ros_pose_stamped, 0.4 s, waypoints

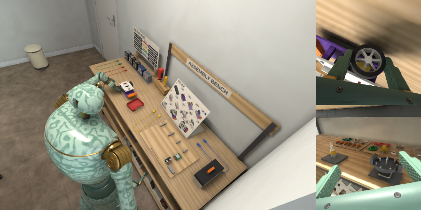R 208 -217 733, 96 26 -7, 27 -94 19, 110. L 583 448 894, 52 -36 -78, 25 93 -26, 59. Base. Camera -137 -572 2033, 55 40 -74, 66 -74 9
right_pose: {position: {x: 0.2075, y: -0.2175, z: 0.7335}, orientation: {x: -0.713, y: -0.165, z: -0.681, w: 0.026}}
right_gripper: {position: 0.1100}
left_pose: {position: {x: 0.5833, y: 0.4478, z: 0.8941}, orientation: {x: 0.080, y: 0.939, z: -0.165, w: 0.290}}
left_gripper: {position: 0.0587}
base: {forward: 0.0000, left: 0.0000, turn_left: 0.000}

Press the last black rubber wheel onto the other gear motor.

right_pose: {position: {x: 0.2075, y: -0.2177, z: 0.7334}, orientation: {x: -0.713, y: -0.165, z: -0.681, w: 0.027}}
left_pose: {position: {x: 0.5922, y: 0.4462, z: 0.8936}, orientation: {x: 0.079, y: 0.939, z: -0.165, w: 0.291}}
left_gripper: {position: 0.0471}
base: {forward: 0.0000, left: -0.0001, turn_left: 0.000}
